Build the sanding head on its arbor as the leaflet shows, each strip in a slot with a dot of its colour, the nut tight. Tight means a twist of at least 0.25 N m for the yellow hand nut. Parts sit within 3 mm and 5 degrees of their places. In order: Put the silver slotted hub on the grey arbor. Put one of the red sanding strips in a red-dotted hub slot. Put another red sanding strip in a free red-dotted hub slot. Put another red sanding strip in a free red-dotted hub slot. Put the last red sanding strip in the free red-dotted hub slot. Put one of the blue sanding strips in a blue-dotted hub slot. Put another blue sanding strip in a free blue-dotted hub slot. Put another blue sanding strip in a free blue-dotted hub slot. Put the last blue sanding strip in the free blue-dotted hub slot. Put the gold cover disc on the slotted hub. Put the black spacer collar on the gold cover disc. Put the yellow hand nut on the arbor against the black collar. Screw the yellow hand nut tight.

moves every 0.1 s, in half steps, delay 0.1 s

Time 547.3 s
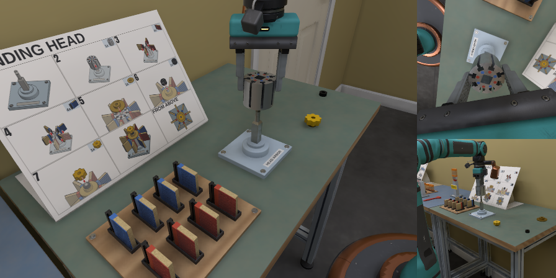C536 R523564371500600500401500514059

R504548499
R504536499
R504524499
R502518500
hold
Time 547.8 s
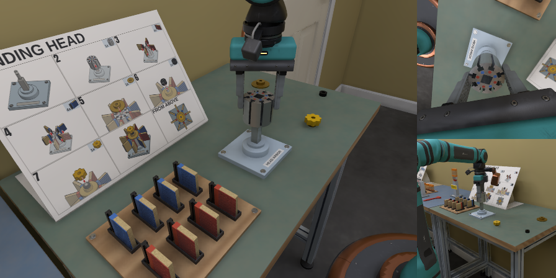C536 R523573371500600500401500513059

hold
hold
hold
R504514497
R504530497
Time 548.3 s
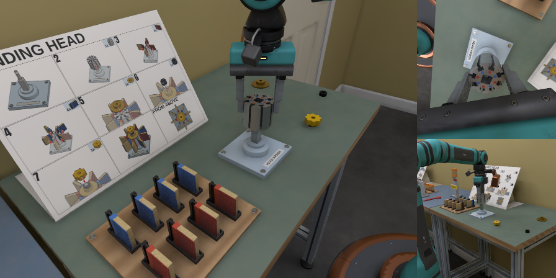C536 R523575371500600500401500513059

R504550497
R502554498
R502550498
R504536497
R504520499
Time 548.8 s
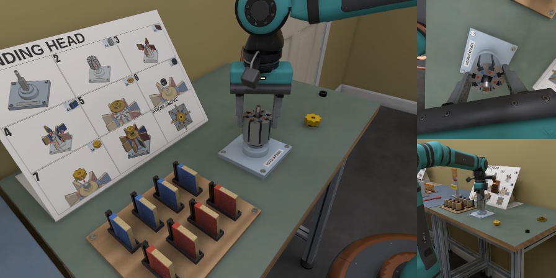C536 R523585371500600500401500513059

hold
hold
hold
R504500499500500500515
R504500499500500500513
hold
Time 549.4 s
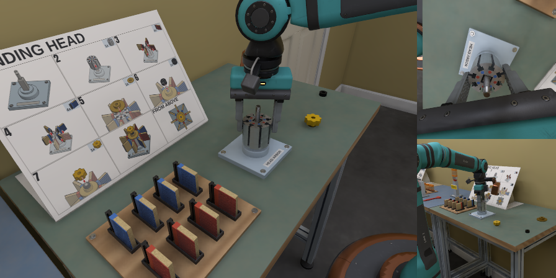C536 R523587371500600500401500513072

R502498498
R502488498
R502472498
R502448498
R502422500
R502414500
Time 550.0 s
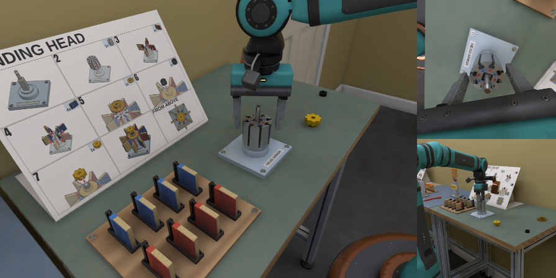C536 R523584371500600500401500513072

R502422500
R502446498
R502468498
hold
hold
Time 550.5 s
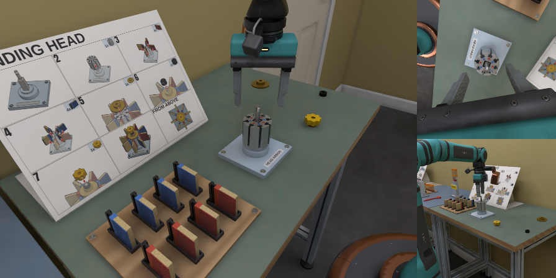C536 R523571371500600500401500513072

hold
hold
R499480494500486500460
R496464488500468500460
R491462475500434500460
R485476465500404500481
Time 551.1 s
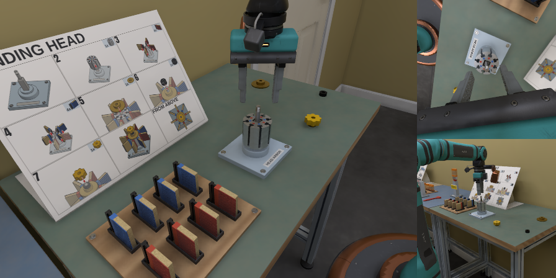C536 R522568370500600500400500507040

R480494458500378500500
R479510454500366500500
R478518452500362500500
R477520452500360500500
R478520452497360500500
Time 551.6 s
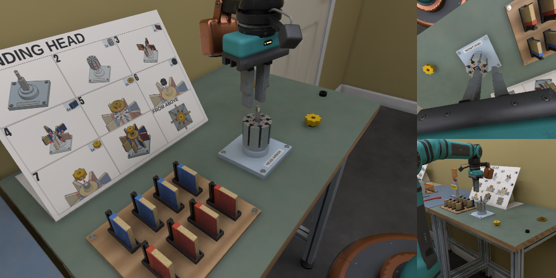C536 R519566363500600501418501442021

R478520452497360500500
R479522453498360501500
R477522453500360500500
R479520453500360500500
R478520453500360500500
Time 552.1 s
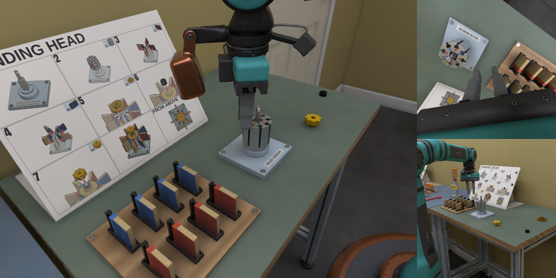C536 R514571354500600500503500400021

R478520453498360499500
R478520453498360499500
R478520452498360499500
R477520452498360501500
R477520451498360501500
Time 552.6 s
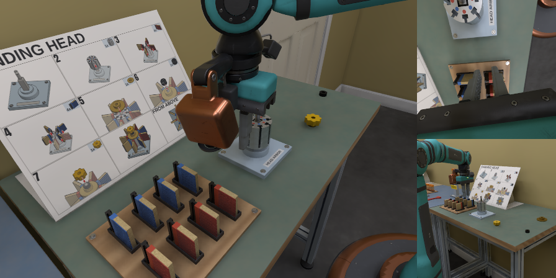C536 R508576344500600501589500455021

R478520452498360501500
R478522453500364500500
R481526457500372500500
R485532463500394500500
R490536472500420500500
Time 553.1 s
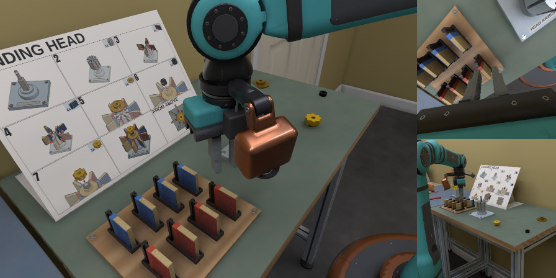C536 R504581334500600500588500548021

R495526484500452500500
R500514492
hold
hold
hold
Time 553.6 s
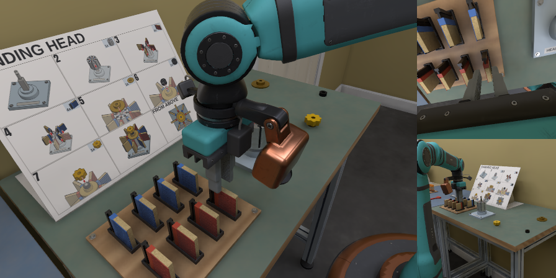C536 R502586331500600500565500576021

R503512500
R501526502
R501538502
R500538500
R502526499
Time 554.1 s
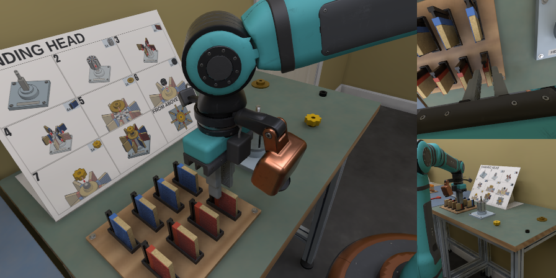C536 R502590331500600500565500576021

hold
hold
hold
hold
R503498500500500500479
hold
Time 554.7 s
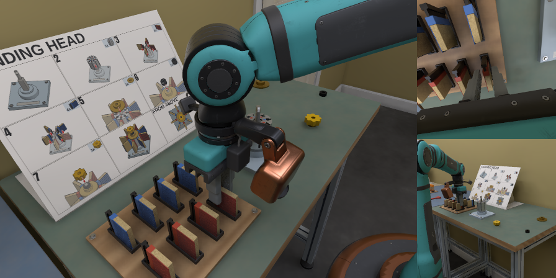C536 R502593331500600500565500576021

hold
hold
R502484499
R503462500
R503436500
R503420500
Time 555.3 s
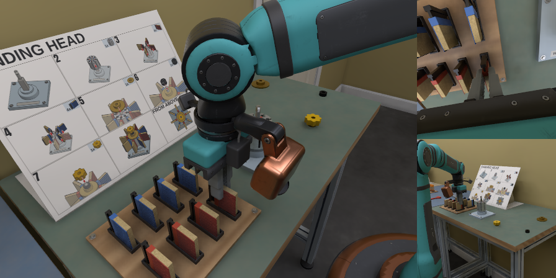C536 R502590331500600500565500576010

R503426500
R502450499
hold
hold
hold
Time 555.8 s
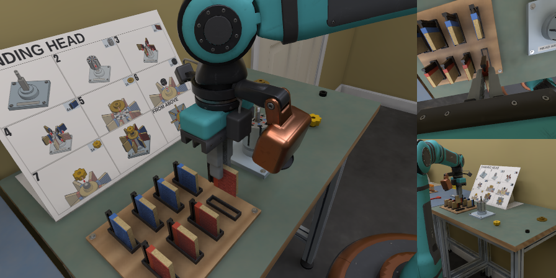C536 R502580331500600500565500576010

hold
R517492514
R534484534
R561472561
R580462584
R592458601
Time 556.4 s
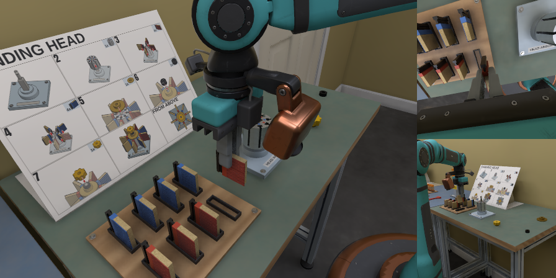C536 R507577337500600500565500576010

R598456608
R597460607
R593468602
R577484581
R556500560
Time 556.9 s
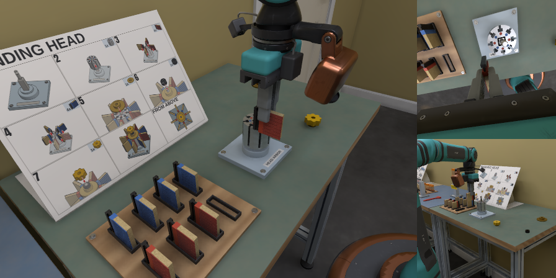C536 R526570358499600499565501576010

R533508532
hold
hold
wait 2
R502504499
R502508499
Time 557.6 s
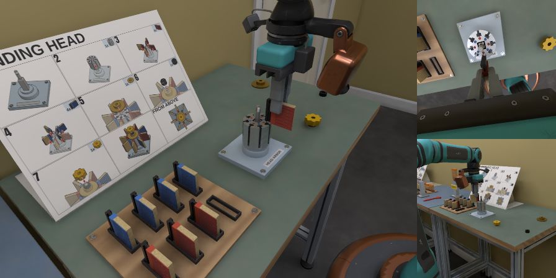C536 R531571364500600500565500576010

R502510499
R500508500
R502508499
R502506499
R502504499
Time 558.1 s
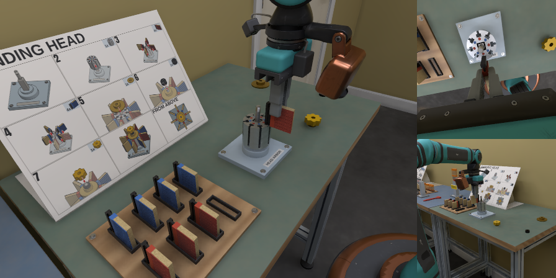C536 R531573364500600500565500576010

hold
hold
hold
R503516497
R503534497
R503552497
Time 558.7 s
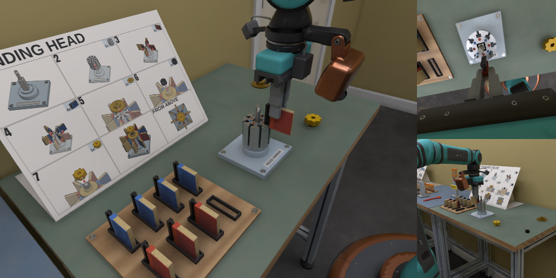C536 R531574364500600500565500576010

R503556497
R503548497
R504536499
hold
R504508499
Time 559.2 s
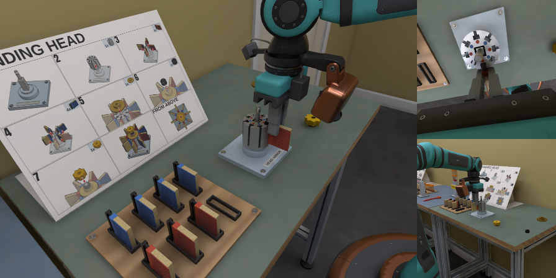C536 R531584364500600500565500576010

hold
hold
R503500497499500498514
R503500497500500500511
hold
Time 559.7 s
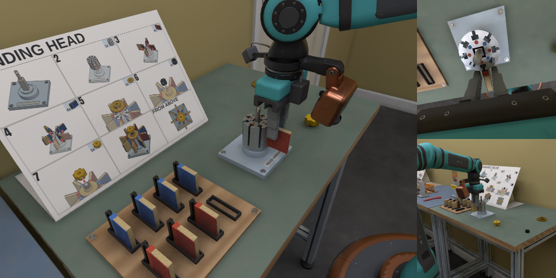C536 R531585364500600500565500576024

hold
R502486499
R502468499
R490452485
R467446462
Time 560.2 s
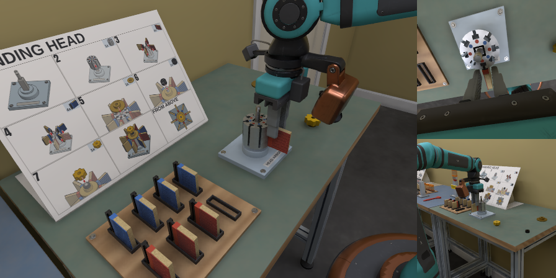C536 R531583364500600500565500576021

R443458433
R423478411
R413496398
R409508391
R407512390
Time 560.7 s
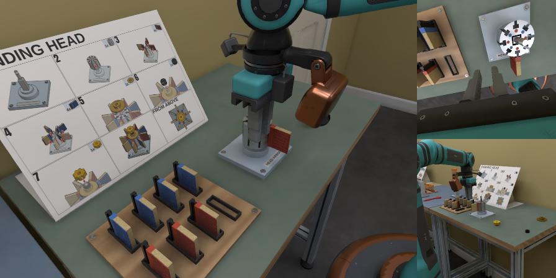C536 R520577352500600501565499576021

R406516388
R409518391
R413522396
R426532411
R445548434
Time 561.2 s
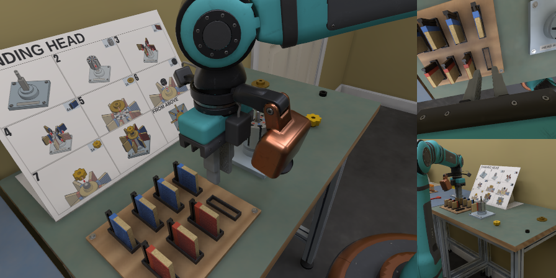C536 R502580330500600501565499576021

R468560459
R486562481
R498550491
hold
hold
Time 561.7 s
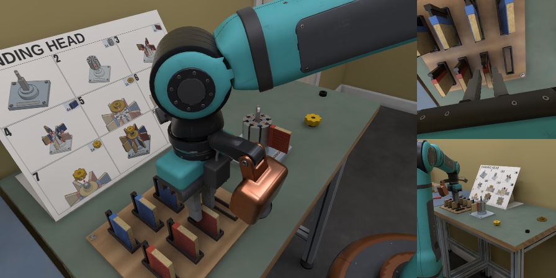C536 R494592321500600501565500576021

hold
hold
R503498500500500500479
hold
hold
hold
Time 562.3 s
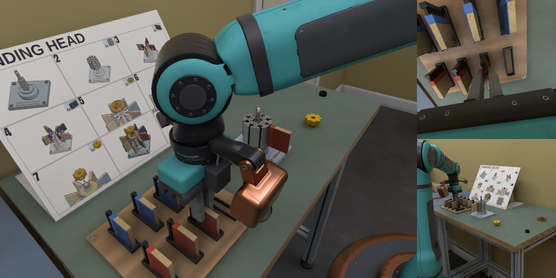C536 R494593321500600500565500576010

R502494499
R502474499
R503450500
R503428500
R506420500
R503438500
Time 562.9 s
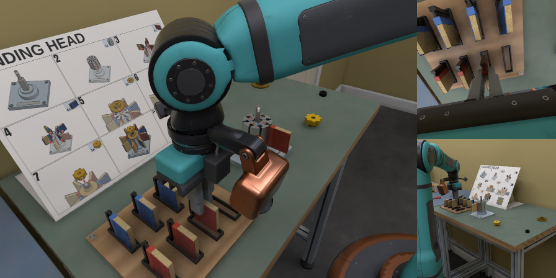C536 R494589321500600500565500576010

R504462499
hold
hold
hold
R502498499
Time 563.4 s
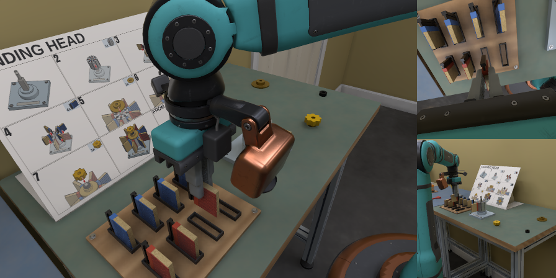C536 R494579321500600500565500576010

R507496508500508500500
R514492522500524500500
R527482546500550500500
R540474572500578500500
R550466593500602500500
R556462605500616500500
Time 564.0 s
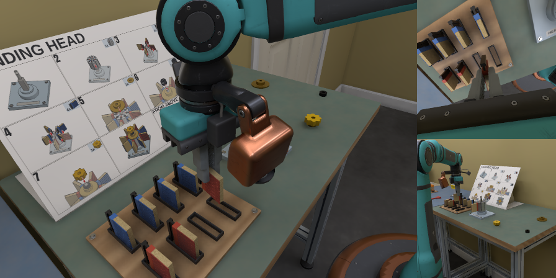C536 R497578327500600500580500560010

R562460608500622500500
R562462610502622501500
R562466607502620500500
R558472605502616500500
R549484590502600500500
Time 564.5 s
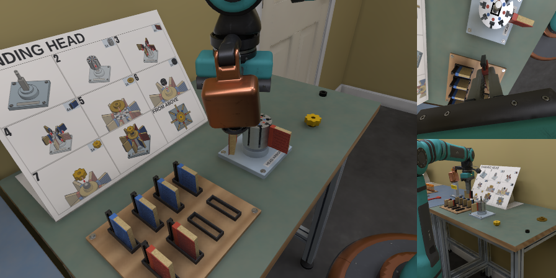C536 R510570351500600499596500474010

R537500567502576499500
R525508541502546499500
R514508520502524499500
hold
hold
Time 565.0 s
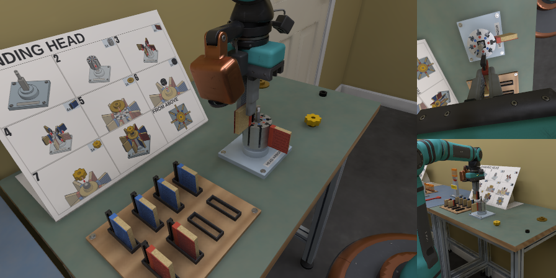C536 R516570362500600500576500435010

hold
R502498499
hold
R502504499
R502510499
R502512499
R502510499
R502508499
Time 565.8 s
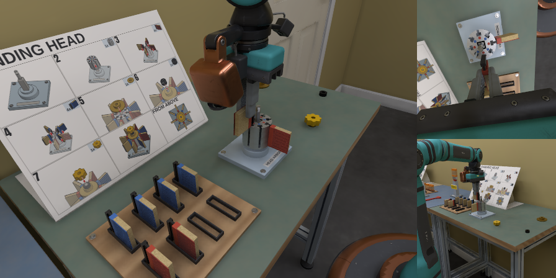C536 R515572362501600500576500435010

R503506500
R503504500
hold
hold
hold
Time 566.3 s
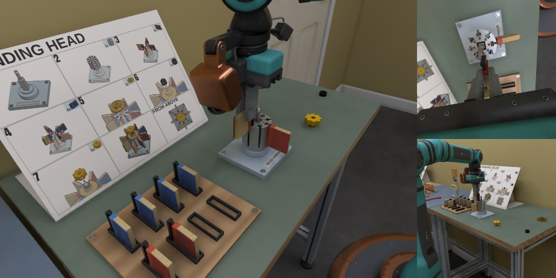C536 R515573363501600500576500435010

R503516497
R503532497
R503550497
R502554499
R503548497
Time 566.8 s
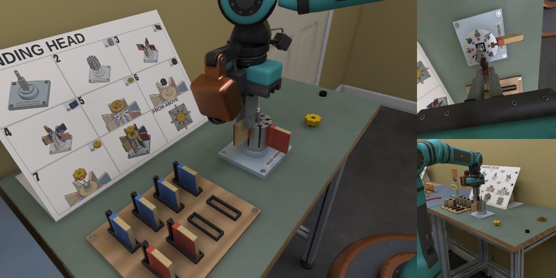C536 R515579362501600500576500435010

R502534499
R503518497
hold
hold
hold
R502500499498500501514
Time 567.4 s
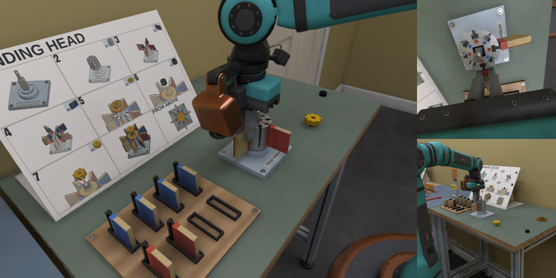C536 R515585362501600500576500435010

R502500499498500501511
hold
hold
R503486500
R503466500
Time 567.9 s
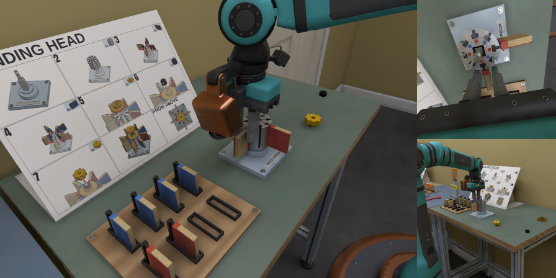C536 R515585362500600500576500435021

R494452484501484502500
R477448454501458502500
R456460419500430500500
R440478395500408500500
R432498380500394500500
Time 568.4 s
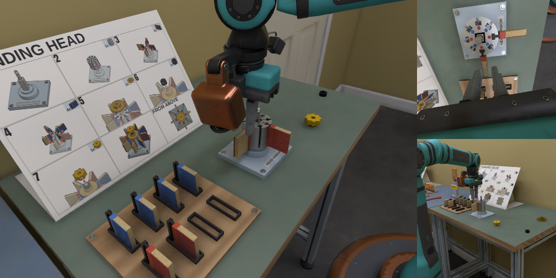C536 R513579359500600500583500444021

R429508374500386500500
R427512370500384500500
R426514370498384500500
R429516373498388500500
R430520379498392500500
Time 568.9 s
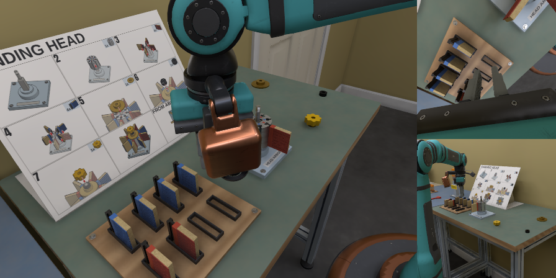C536 R499578335500600501599500515021

R441532396500408500500
R457548420499430502500
R475562452499458502500
R490562476
R496550490
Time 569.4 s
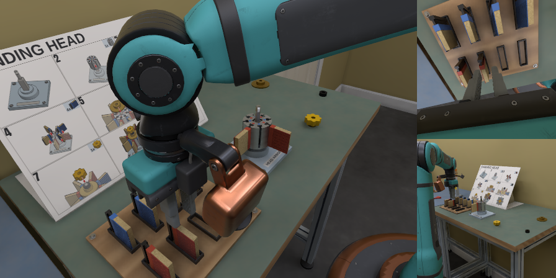C536 R486586313500600501567500574021

R502528496500498500500
hold
hold
hold
R502496499500500500479
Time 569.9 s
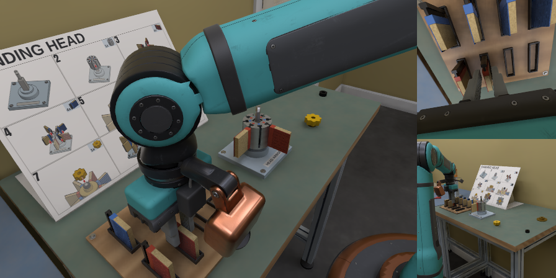C536 R486593312500600500565500576021

hold
hold
hold
R502494499
R503474500
R503452500
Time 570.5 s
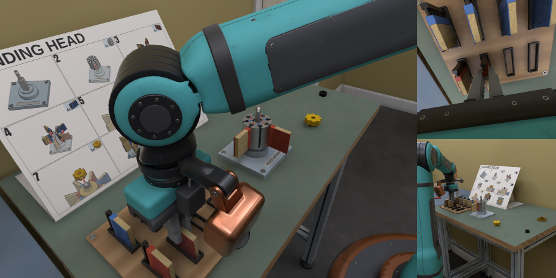C536 R486593312500600500565500576010

R503428500
R502420499
R502436499
hold
hold
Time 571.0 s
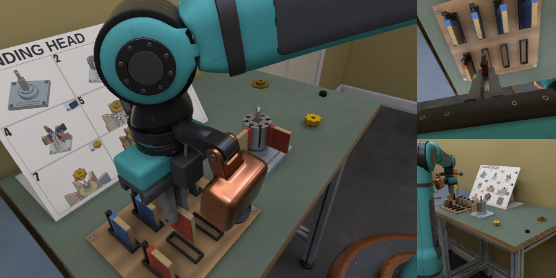C536 R486580312500600500565500576010

hold
hold
R508492512498518501500
R516488528498540501500
R528482553498574501500
R536478574500600500500
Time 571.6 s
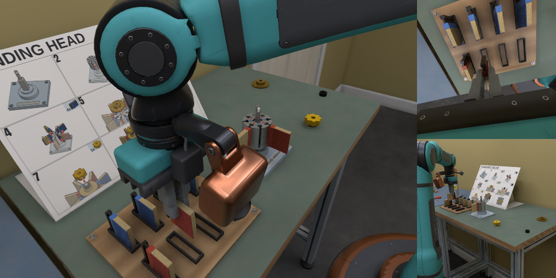C536 R486579313500600500570500571010

R541474588500620500500
R545470595501630498500
R546470597502632501500
R547472596502634500500
R546472598502634500500
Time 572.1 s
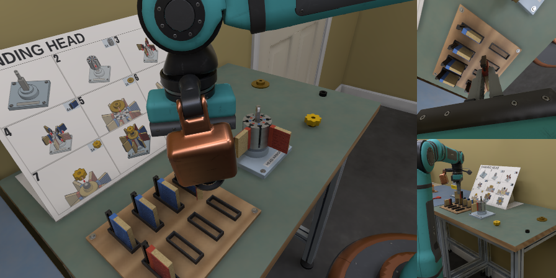C536 R494575330500600499600500500010

R545472597500634500500
R545470598500634500500
R545470597502634499500
R545470598501634499500
R545472598503634500500
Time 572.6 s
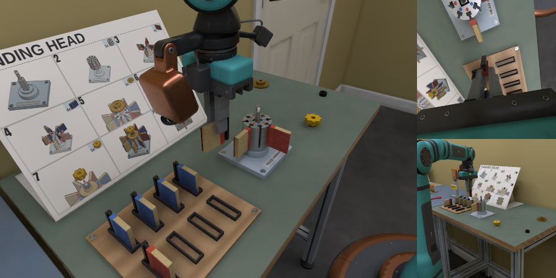C536 R501570348500600499566499425010

R545474597502634501500
R546476595502632501500
R544490591502626500500
R540508584502616498500
R529528562502586499500
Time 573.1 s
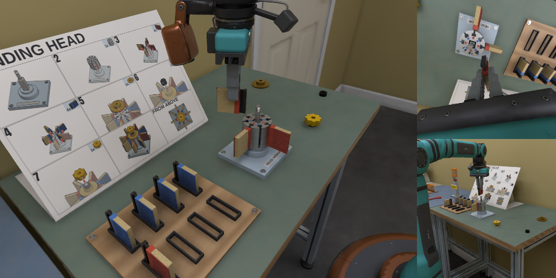C536 R510565368499600499479499402010

R519540538502554499500
R508534516
R505520503500510500500
hold
hold
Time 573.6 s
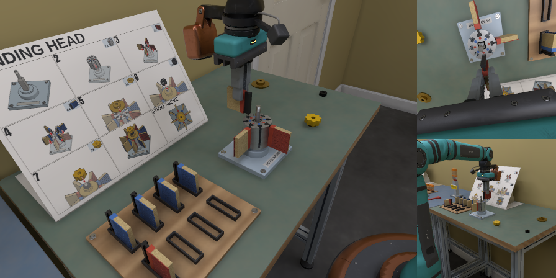C536 R514571378500600500436500423010

hold
R501500502
R501504502
R501506502
R502508499
R503506497
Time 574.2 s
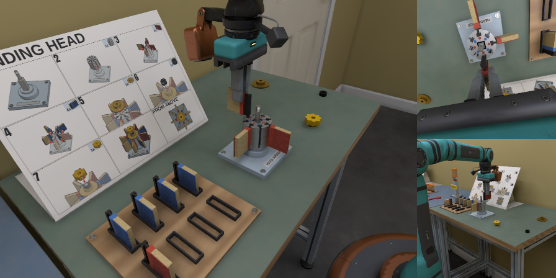C536 R514572378500600500435500424010

R503506497
hold
R503502500
hold
hold
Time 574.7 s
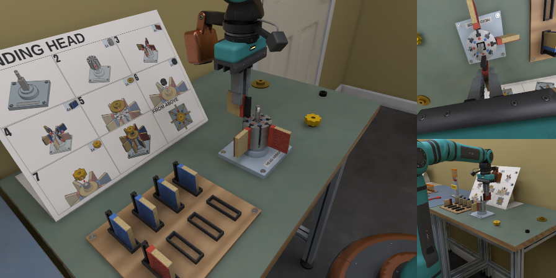C536 R514573378500600500435500424010

hold
R502514499
R502532499
R502550499
R503556500
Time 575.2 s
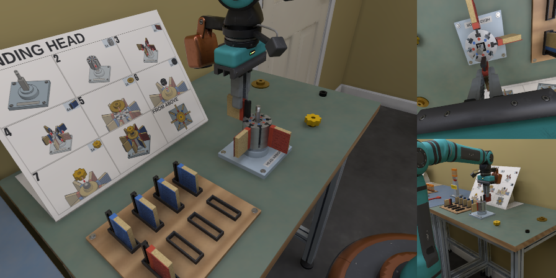C536 R514577378500600500435500424010

R503548500
R503536500
hold
hold
R502500499
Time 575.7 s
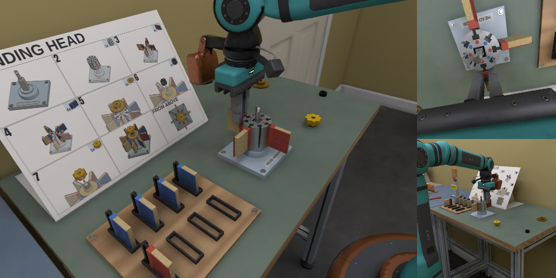C536 R514585378500600500435500424010

hold
hold
R502498499500500500514
R502498499500500500511
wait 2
R504486499
